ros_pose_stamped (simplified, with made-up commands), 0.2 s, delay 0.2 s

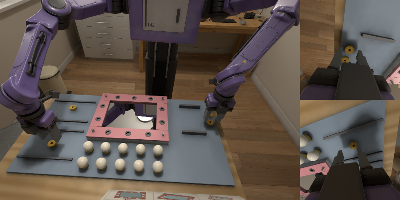R 641 -362 894, 0 0 -100, -5 -100 0, 44. L 461 245 876, 0 0 -100, 7 -100 0, 44. Base. Camera 920 18 1398, -71 -6 -70, -11 99 3
right_pose: {position: {x: 0.6415, y: -0.3622, z: 0.8940}, orientation: {x: -1.000, y: 0.025, z: 0.000, w: 0.001}}
right_gripper: {position: 0.0443}
left_pose: {position: {x: 0.4614, y: 0.2451, z: 0.8760}, orientation: {x: -0.999, y: -0.033, z: 0.000, w: 0.001}}
left_gripper: {position: 0.0443}
base: {forward: 0.0000, left: 0.0000, turn_left: 0.000}

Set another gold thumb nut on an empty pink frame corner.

right_pose: {position: {x: 0.6450, y: -0.3781, z: 0.8774}, orientation: {x: -0.999, y: -0.032, z: -0.002, w: -0.003}}
left_pose: {position: {x: 0.4612, y: 0.2452, z: 0.8761}, orientation: {x: -0.999, y: -0.033, z: -0.001, w: 0.001}}
base: {forward: 0.0001, left: 0.0000, turn_left: 0.000}
